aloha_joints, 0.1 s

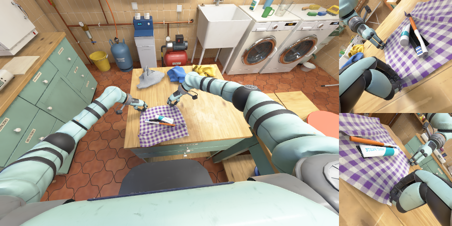R joints 66 29 -77 50 139 -66 -66, 525 -80 830, -1 2 -100, -14 99 2, 0, tips 14 40 98, 16 49 103, 3 48 101. L joints 40 32 -39 74 98 -73 -34, 500 123 830, 1 -3 -100, -19 98 -3, 0, tips 13 -39 99, 16 -49 102, 3 -49 102. Torso joints 310. Base. Head -6 54. Camera 96 -7 1425, 53 -6 -85, -10 -100 1
[0.707, 0.566, -0.679, 1.297, 1.717, -1.278, -0.598, 0.00, 0.013, -0.039, 0.099, 0.016, -0.049, 0.102, 0.003, -0.049, 0.102, 1.149, 0.502, -1.345, 0.868, 2.430, -1.157, -1.153, 0.00, 0.014, 0.040, 0.098, 0.016, 0.049, 0.103, 0.003, 0.048, 0.101, 0.310, 0.000, 0.000, 0.000, -0.100, 0.949]

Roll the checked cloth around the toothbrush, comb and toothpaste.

[0.707, 0.560, -0.681, 1.291, 1.713, -1.274, -0.601, 0.00, 0.016, -0.056, 0.090, 0.016, -0.032, 0.095, 0.003, -0.043, 0.100, 1.148, 0.490, -1.345, 0.853, 2.429, -1.157, -1.156, 0.00, 0.016, 0.056, 0.089, 0.016, 0.032, 0.096, 0.004, 0.043, 0.100, 0.309, 0.000, 0.000, 0.000, -0.100, 0.948]
